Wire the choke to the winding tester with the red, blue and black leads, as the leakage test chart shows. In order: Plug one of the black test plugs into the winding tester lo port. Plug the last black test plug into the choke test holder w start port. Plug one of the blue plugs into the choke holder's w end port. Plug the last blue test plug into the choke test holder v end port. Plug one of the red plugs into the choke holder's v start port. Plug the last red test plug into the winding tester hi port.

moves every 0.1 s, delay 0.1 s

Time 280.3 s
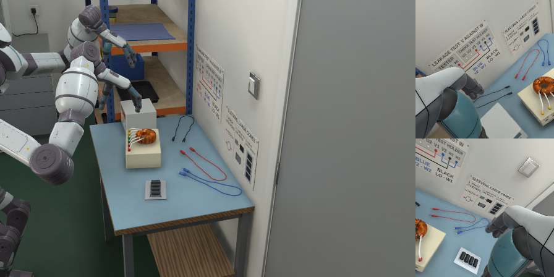C529 R418701676500600500600500507119t521487652i530630654m506630655e377713582 L397698788500600500400500493119t521514652i530370654m506370654e318721851

hold
R500497500 L500497500
R500491500e499492500 L499491500e498490501
R499482500500500499500e497484501 L499483500500500499500e496481501
R499474500e496478502 L499474500e494473501
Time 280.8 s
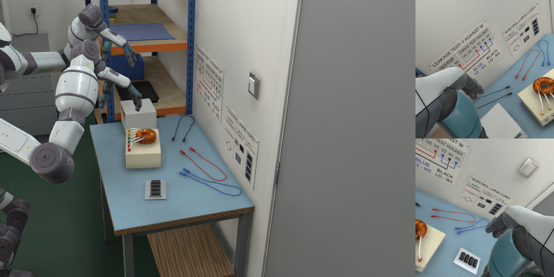C529 R418699676500600500600500507119t521487652i530630654m506630655e377712582 L397695788500600500400500493119t521514652i530370654m506370654e318720851

R498470500e496476504 L498470500e497470500
R499467500e497475506 L499467500500500499500e498468499
R499471500500500499500e496477505 L500472500e496471499
R500475500e494479503 L500476500e495474499
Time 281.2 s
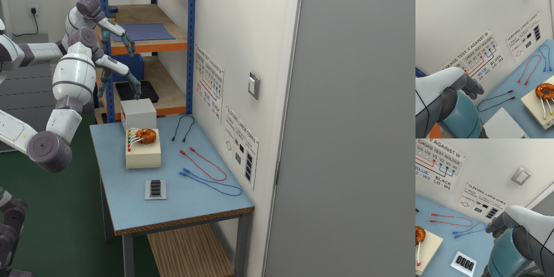C529 R418686676501600500600499507119t521487652i530630654m506630655e376702584 L397683788502600500400502493119t521514652i530370654m506370654e316708851

R500477500e493480502 L499477500e494475499
R499477500e492480503 L499476500e493474498
R499477500e490479503 L499476500e492473498
R499476500e489478503 L499476500e491473498
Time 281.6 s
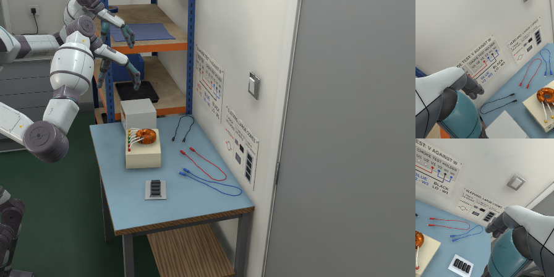C529 R417676676501600500600499507119t521487652i530630654m506630655e373694585 L396673788502600500400502493119t521514652i530370654m506370654e314697851

R500477500e488479503 L500477500e491474497
R500481500e486482503 L501481500e490476496
R501487500e484485503 L502487500e488478496
R503496500500500501500e483492503 L502495500500500501500e487484496
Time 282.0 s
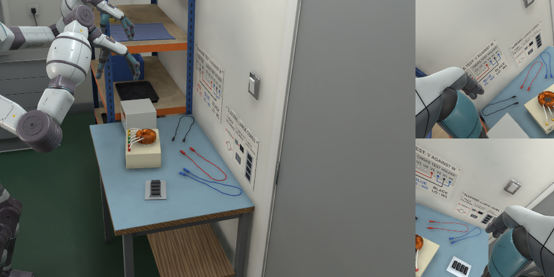C529 R417667676501600500600499507119t521487652i530630654m506630655e368685587 L396664788502600500400502493119t521514652i530370654m506370654e311686849

R503505500500500502500e489502504 L502503500
R502507500e496506504 L502506500500500501500
L502504500
hold
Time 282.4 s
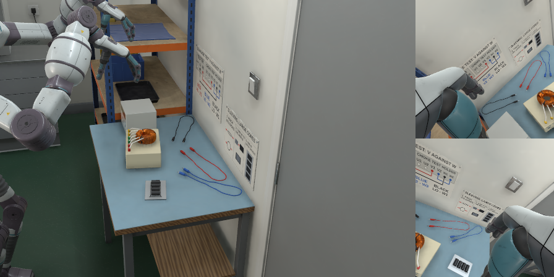C529 R418669676499600500600501507119t521487652i530630654m506630655e364685588 L397666788499600500400499493119t521514652i530370654m506370654e307682848

hold
hold
B500499500
B500496498
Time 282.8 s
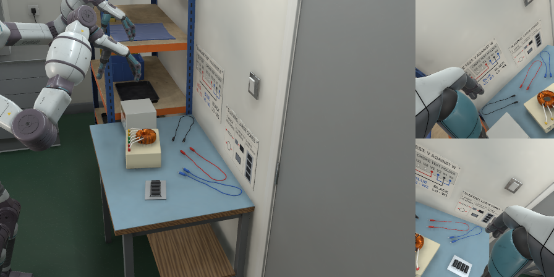C529 R418668676500600500600500507119t521487652i530630654m506630655e364685588 L397665788500600500400500493119t521514652i530370654m506370654e308682848

R501499500 B500491496
B500485494
B500480493
B500475491
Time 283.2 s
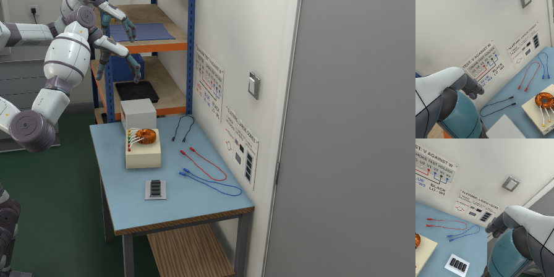C529 R418668671500600500600500506119t521487652i530630654m506630655e363684584 L399665783500600499400500495119t521514652i530370654m506370654e309682845

B500471490
B500468489
B500466488
B501463486
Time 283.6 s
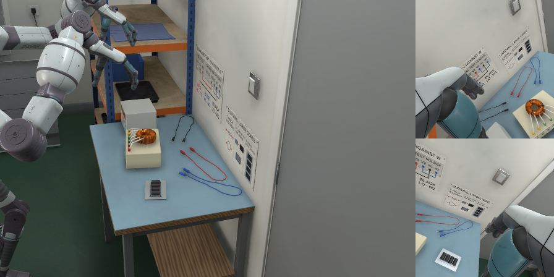C529 R418668653500600500600500503119t521487652i530630654m506630655e361684570 L402665766500600500400500497119t521514652i530370654m506370654e314682832

B501461485
B500460485
B500460485
B500461486
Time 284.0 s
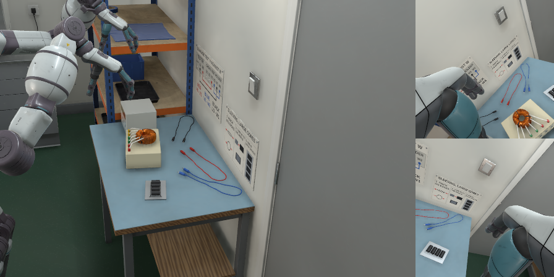C529 R418668630500600500600500499119t521487652i530630654m506630655e357684550 L406665744500600500400500502119t521514652i530370654m506370654e321682814

B500462486
B500464487
B500466487
B500469488
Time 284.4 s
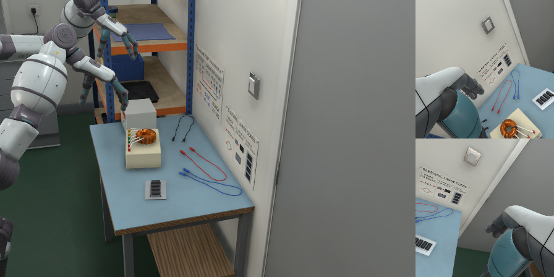C529 R416668609500600500600500495119t521487652i530630654m506630655e352684531 L409665723500600500400500506119t521514652i530370654m506370654e327682795

B500473490
B500477492
B500482493
B500486495
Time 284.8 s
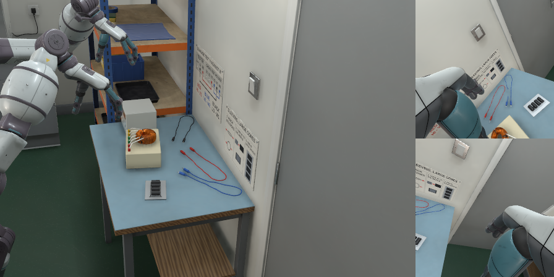C529 R414668593500600501600500492119t521487652i530630654m506630655e348684516 L410664707500600500400500508119t521514652i530370654m506370654e330682782

B500492497
B501496498
B506496497
B516490494
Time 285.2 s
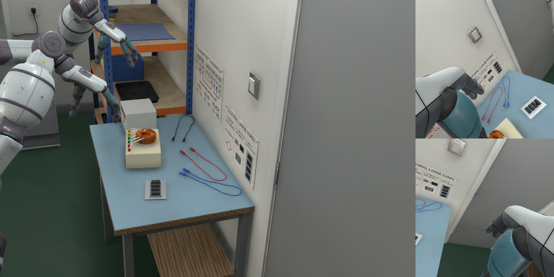C529 R414668589500600500600500491119t521487652i530630654m506630655e347684511 L411664703500600500400500509119t521514652i530370654m506370654e332682777

B527482489
B537475484
B545469481
B551465479
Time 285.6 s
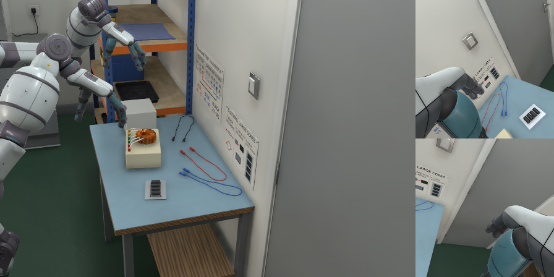C529 R422667576500600500599500488119t521486652i530630654m506630655e352684502 L423664690500600499401501513119t521514652i530370654m506370654e344682768

B554463478
B555462477
B554463477
B551465479
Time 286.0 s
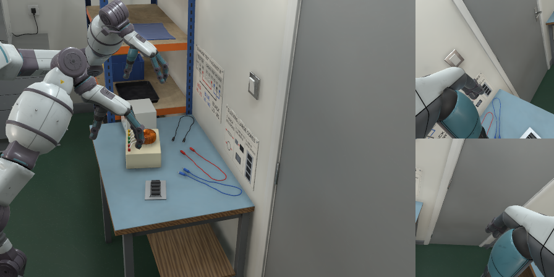C529 R440668547500600500598500482119t521487652i530630654m506630655e364684479 L448665661500600500402500519119t521514652i530370654m506370654e373682745

B545469481
B537475484
B528481488
B518488493
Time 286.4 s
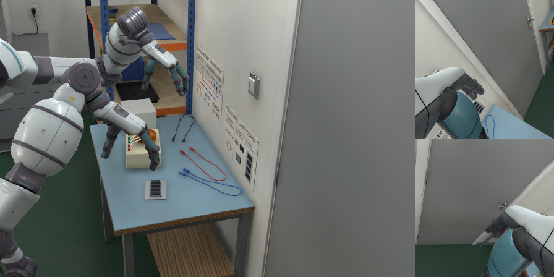C529 R452668523499600501597501476119t521487652i530630654m506630655e373684459 L466665636500600500403500524119t521514652i530370654m506370654e396682724

hold
hold
hold
hold
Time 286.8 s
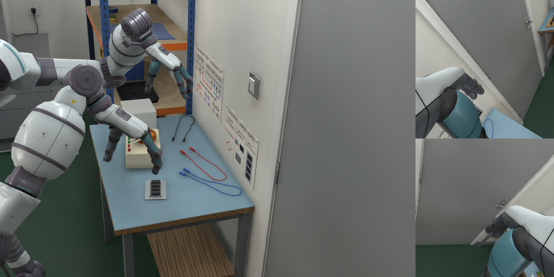C529 R453668520500600501597500476119t521487652i530630654m506630655e375684454 L468664633500600500403500525119t521514652i530370654m506370654e402682718

hold
hold
hold
hold
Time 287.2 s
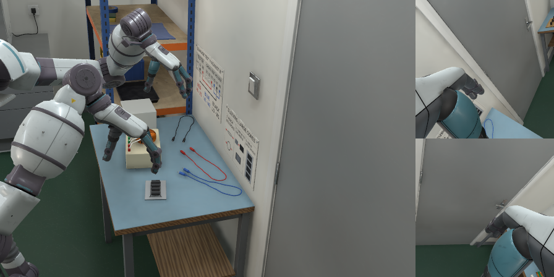C529 R453668520500600500597500476119t521487652i530630654m506630655e375684454 L468665633500600500403500525119t521514652i530370654m506370654e401682719

hold
hold
R500500500
Li499500500m500502500
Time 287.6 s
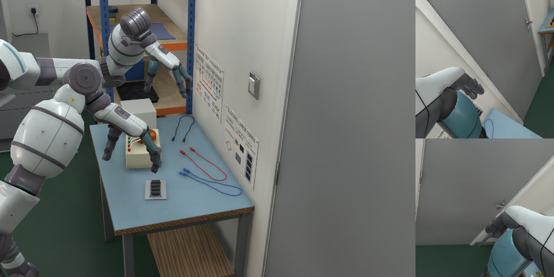C529 R453667521500600500597500476119t521487652i530630654m506630655e375684454 L468664634500600500403500525119t521514652i530370654m506370654e401682719

Li497500500m500524498
Li494500500m500554482
Li493500499m502565454
Lm503546449
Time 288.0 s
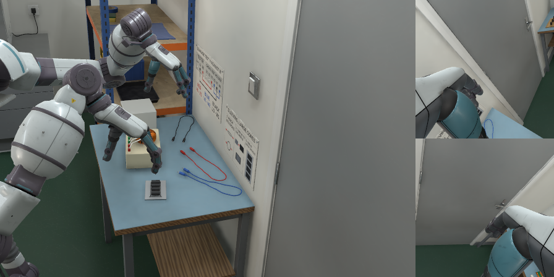C529 R453668520500600500597500476119t521487652i530630654m506630655e375684454 L468664633500600500403500525101t521514652i525371653m506414643e401682718

Lm502519465
hold
Lm500501493
Li500501500m500500495
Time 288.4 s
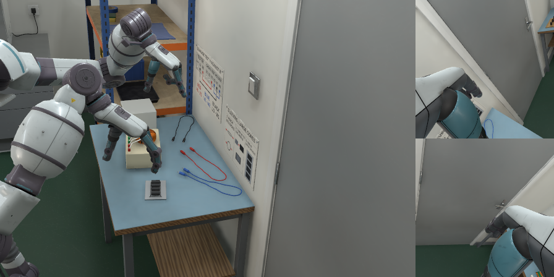C529 R453668520500600500597500476119t521487652i530630654m506630655e375684454 L468664633500600500403500525083t521514652i522374654m508446598e401682719

L500503504t500497501i500504501m500500496e494496507
L499508510t500493501i500506500e484489518
L499516520t500490501i499506499e472489528
L499524529t500490501i500507499e462493532
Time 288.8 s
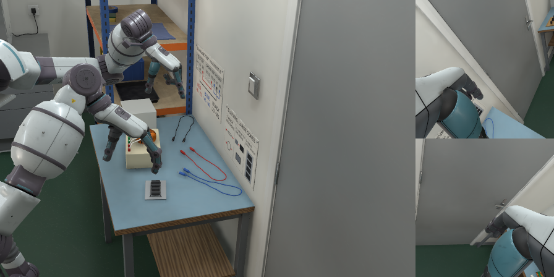C529 R453668520500600500597500476119t521487652i530630654m506630655e375684454 L468667636500600500403500525074t522508653i522383656m508446593e399680722

L498531537499499500500t500490500i500508499
L498534543498499501500t500490500i500509500
L497537545498499501500t500490499i500510495
L498535543498499501500t500491499i501510490
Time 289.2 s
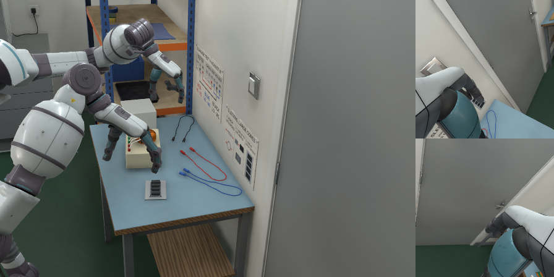C529 R453668520500600500597500476119t521487652i530630654m506630655e375684454 L468679651499600499403499524055t522495653i522394654m508446593e382677736

L498532540498498501500t500491493i502509485
L499531539498498501500t501489486i502508486
L499530538498498501500t502490483i502509491
L500529537498498501500t502494487i502509496e464424510
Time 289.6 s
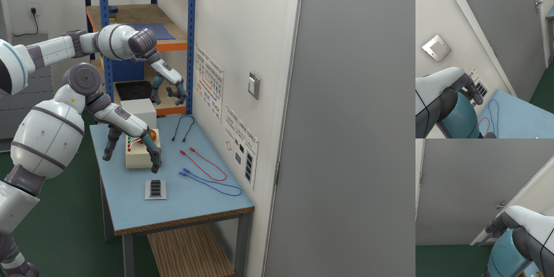C529 R453668520500600500597500476119t521487652i530630654m506630655e375684454 L468693668497600497402498522033t523481643i524408637m508446593e361662749

L500533542497498501500t501494493i501506499e470433504
L500540549497498501500t500492498i500505500
L499543556497497501500t500490499i500505500
L497545557497497502500t500492500
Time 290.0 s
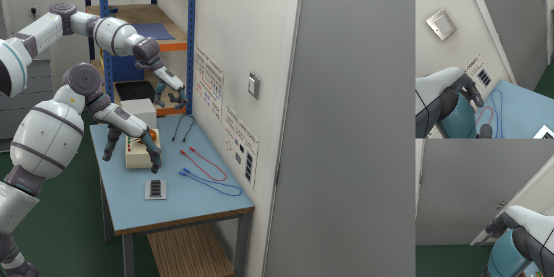C529 R453667520500600500597500476119t521487652i530630654m506630655e374684454 L468707685495600494402496520020t524471633i525416635m508446593e349636752

L497544557497497502500t500498500
L498544556497497501500t500499500
L499545555497497501500t500499500
L498545554498498501500t500500499i500502500
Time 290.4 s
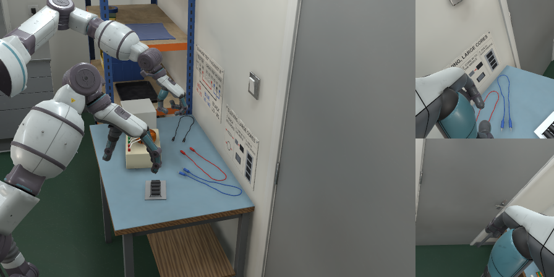C529 R453668520500600500597500476119t521487652i530630654m506630655e374684454 L468725708493599489401495516013t524466633i526419635m508446593e345629752

L497545554498498502500t501495498i501507498m500500497
L497545554498497502500t500499500i500501500m501500500
L498546555498497502500t500496499i500503499m500500499
L498546554498497501500t500501501i500496501m500500502
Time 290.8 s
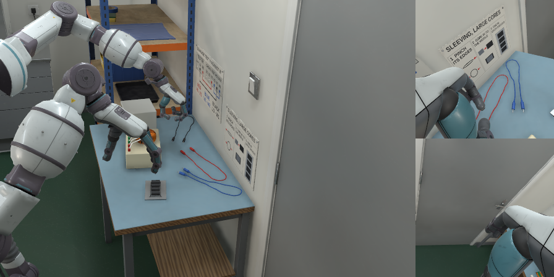C529 R453668520500600500597500476119t521487652i530630654m506630655e374684454 L468743729490598485401492513009t524463632i526423634m509446592e346636753

L498545555498497501500
L497544555498497501500
L497542556498498502500
L497540558498498502500
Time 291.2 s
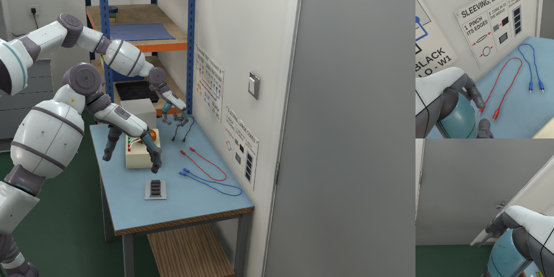C529 R453668520500600500597500476119t521487652i530630654m506630655e374684454 L468761752489597480401490510011t524464633i527420635m509446593e351649753

L497537560499498501500
L497533560500498501500
L498525555
L499518548500499500500
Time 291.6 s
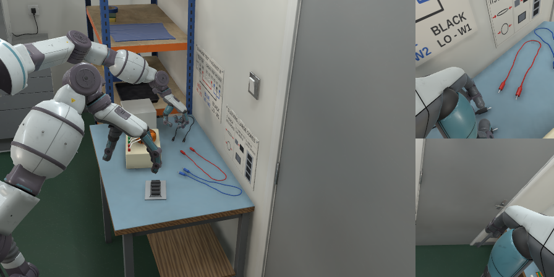C529 R453668520500600500597500476119t521487652i530630654m506630655e374684454 L468775776487597478401489508011t524464633i527419635m509446593e358666750

L499512538
L499508526
L500504514
L500501506
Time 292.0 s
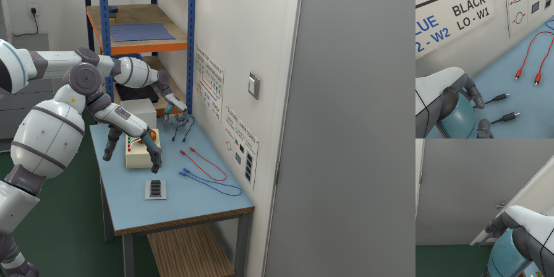C529 R453668520500600500597500476119t521487652i530630654m506630655e374684454 L468780790488597477401489507011t524464633i526419635m509446593e368682742

hold
hold
hold
L500504494
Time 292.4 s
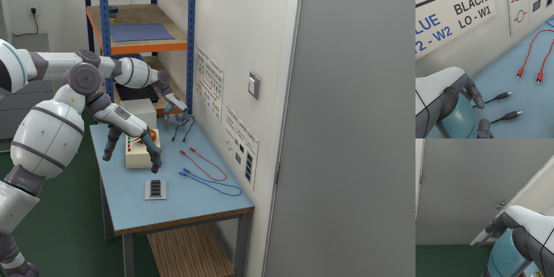C529 R453668520500600500597500476119t521487652i530630654m506630655e374684454 L468780790488597478401489507011t524464633i527419635m509446593e370683741

L500507488
L499512480
L498515476500499500500
L498521476
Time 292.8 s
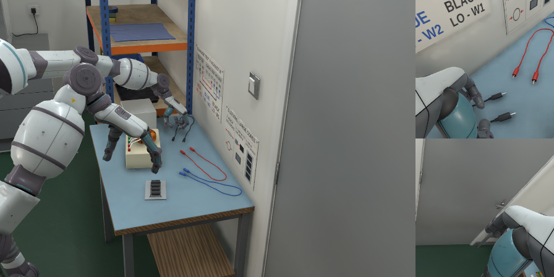C529 R453668520500600500597500476119t521487652i530630654m506630655e374684454 L467784785487597478401489507011t524464633i527419635m509446593e366681743

L499524481500499500500e497500501
L500523488500499500500e502505498
L500518495e503508497
L500511499
